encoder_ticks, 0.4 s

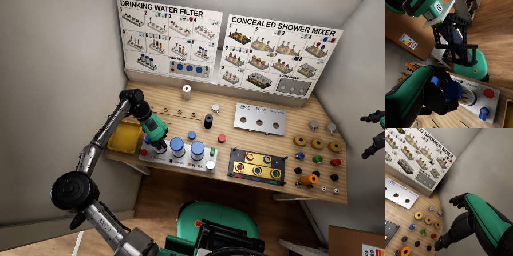R joints -20 130 32 108 101 -53 44, 513 -255 385, 0 0 -100, 100 0 0, 96, tips 15 -12 123, 21 106 124, 4 106 125, -13 107 122, -28 104 102. L joints 100 70 -111 79 127 -96 -120, 396 401 174, 0 1 -100, 59 81 0, 48, tips 15 -16 124, 24 -79 125, 6 -78 125, -10 -41 62, -21 -39 56. Torso joints 332. Base. Camera 204 191 1023, 30 9 -95, 25 -97 -1
1817,3527,2412,3273,3193,1445,2552,96,15,-12,123,21,106,124,4,106,125,-13,107,122,-28,104,102,3188,2849,788,2945,3492,955,678,48,15,-16,124,24,-79,125,6,-78,125,-10,-41,62,-21,-39,56,332,0,0,2048

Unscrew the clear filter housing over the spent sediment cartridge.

1817,3527,2412,3273,3193,1445,2551,96,15,-12,123,21,106,124,4,106,125,-13,107,122,-28,104,102,3168,3075,840,3154,3464,1295,1204,33,19,-59,109,22,-56,120,5,-57,118,-10,-41,57,-21,-39,54,332,0,0,2048
